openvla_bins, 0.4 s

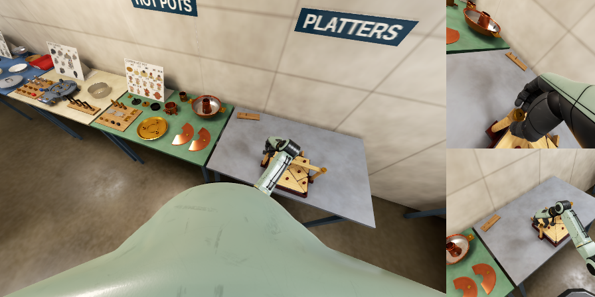R 287 20 927, 1 54 84, 6 -84 54, 34, tips 19 30 149, 31 82 150, 8 83 150, -13 48 80. Base. Camera 1792, 0 -54 -84

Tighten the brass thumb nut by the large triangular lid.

128 129 128 129 71 37 76 128 128 128 128 128 128 128 128 128 128 128 128 128 128 128
